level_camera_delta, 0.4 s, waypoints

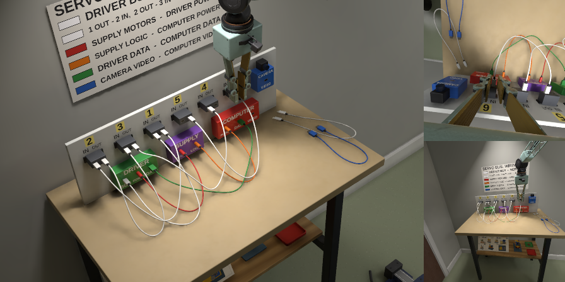R 3 1019 1458, -4 100 6, -81 0 -59, 19. Base. Camera 1198, -5 64 77, 100 8 0

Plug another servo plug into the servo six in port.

R543477494500500500523 B500500500
